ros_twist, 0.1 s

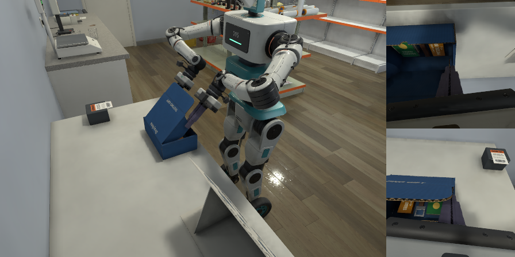R 473 -91 926, 72 5 -69, 0 -100 -8, 2. L 452 143 926, 72 5 -70, -14 99 -7, 2. Base. Camera 761 954 1522, -31 -75 -58, -92 39 -1

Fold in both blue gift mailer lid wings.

right_twist: {linear: {x: -0.024, y: 0.010, z: -0.039}, angular: {x: 0.07, y: -0.30, z: 0.04}}
right_gripper: {position: 0.000}
left_twist: {linear: {x: -0.017, y: -0.001, z: -0.033}, angular: {x: -0.04, y: -0.30, z: 0.02}}
left_gripper: {position: 0.000}
cmd_vel: {linear: {x: 0.000, y: 0.000}, angular: {z: 0.00}}
